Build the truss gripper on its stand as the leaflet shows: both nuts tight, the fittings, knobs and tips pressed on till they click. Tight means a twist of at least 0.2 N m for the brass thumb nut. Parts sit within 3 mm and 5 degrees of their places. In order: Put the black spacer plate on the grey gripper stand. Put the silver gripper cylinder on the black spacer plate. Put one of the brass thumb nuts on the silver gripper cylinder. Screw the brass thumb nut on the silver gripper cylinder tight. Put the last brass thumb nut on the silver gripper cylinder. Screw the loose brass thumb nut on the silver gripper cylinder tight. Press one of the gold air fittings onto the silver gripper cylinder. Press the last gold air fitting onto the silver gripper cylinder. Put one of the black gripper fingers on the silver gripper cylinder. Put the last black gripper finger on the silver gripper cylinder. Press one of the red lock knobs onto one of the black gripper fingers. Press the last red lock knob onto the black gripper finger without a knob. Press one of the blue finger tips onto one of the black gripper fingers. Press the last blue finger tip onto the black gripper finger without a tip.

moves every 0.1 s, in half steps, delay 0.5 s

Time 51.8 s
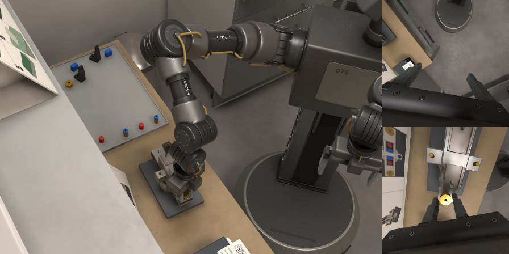C555 R512854441500600500547499588032e496754492 L607792423500600500597500475110e669714454

R501500502500386500500e507490496
R502498501500386500500
R499500502500386500500
R500500500500386500500
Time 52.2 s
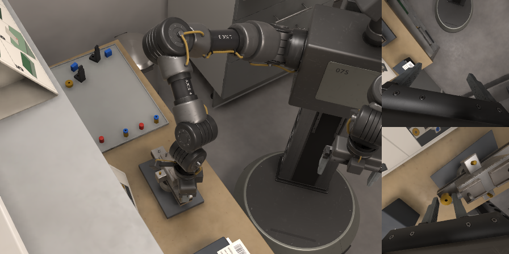C555 R512854441500600500471500596032e498751492 L607792423500600500597500475110e669714454

R500500500500386500500
R501498498500388500500e497504503
R500498500500386500500
R500500500500386500500
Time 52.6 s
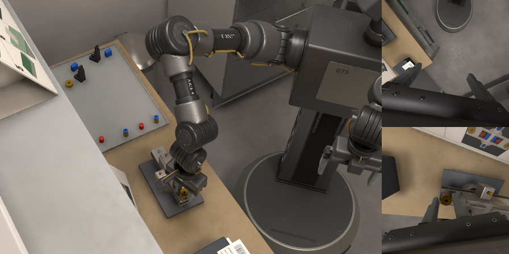C555 R512854441500600500411500546032e500748491 L607792423500600500597500475110e669714454

R500500500498386499500e498502501
R502500501500386500500e490510506
R502500501500386500500
R500500500500386500500
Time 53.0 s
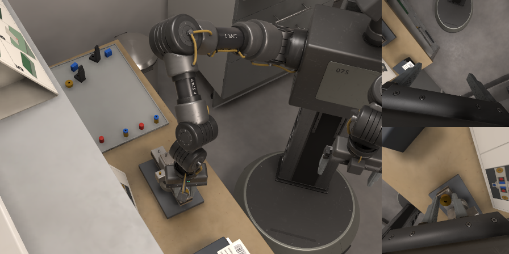C555 R512854441500600500405500470032e500748491 L607792423500600500597500475110e669714454

R500498500500390500500
R500500500500406500500
R500500500500432500480
R500500500500484500500
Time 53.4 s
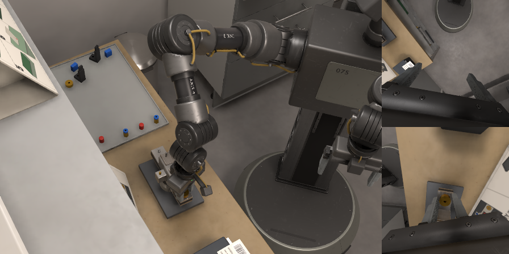C555 R512854441500600500454500411032e500748491 L607792423500600500597500475110e669714454

R500500500500534500500
R500500500500578500500e485514508
R501500496498602499500
R501500496498614499500
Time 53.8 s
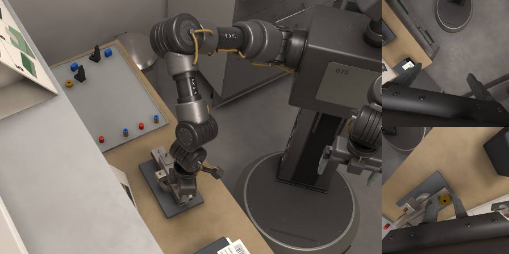C555 R512854441500600500516500401032e502745490 L607792423500600500597500475110e669714454

R501500498500616500500
R501500498500616500500
R502500499500616500500
R502500499500614500500e486520505
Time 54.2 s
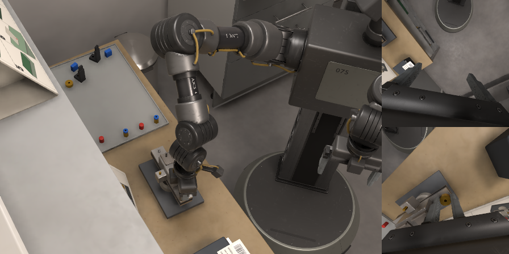C555 R511854441500600500494500400024e501747491 L607792423500600500597500475110e669714454

R502500499500616500500
R502500499500616500500
R502500499500616500500
R502500499500616500500
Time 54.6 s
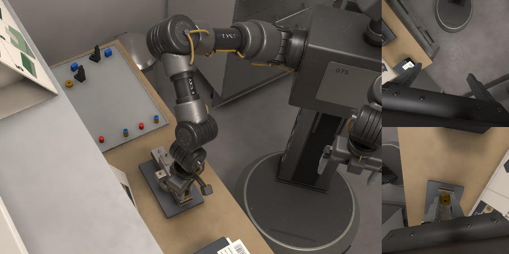C555 R511854441500600500425500434024e499749491 L607792423500600500597500475110e669714454

R502500499500616500500
R502500499500616500500e491516504
R502500499500616500500
R502500499500614500500
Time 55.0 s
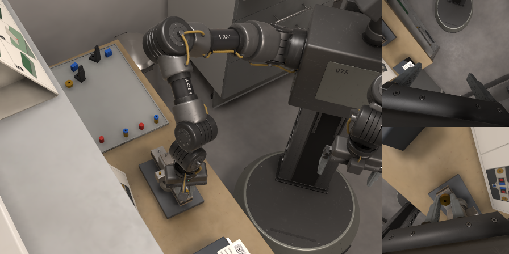C555 R511854441500600500400500507024e497752492 L607792423500600500597500475110e669714454

R502500499500614500500
R502500499500616500500e491516502
R502498499500614500500
R503498497500616500500
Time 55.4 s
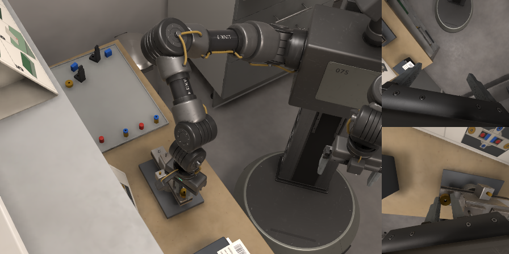C555 R511854441500600500436500577024e495755493 L607792423500600500597500475110e669714454

R503500497500614500500
R503500497500616500500
R503500497500616500500e500500500
R503500497500616500500
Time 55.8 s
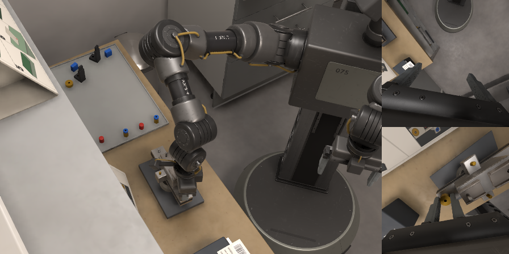C555 R511854441500600500510500600024e494757494 L607792423500600500597500475110e669714454

R503500497500616500500
R503500497498614499500
R503500497498612499500
R503500497500594500500
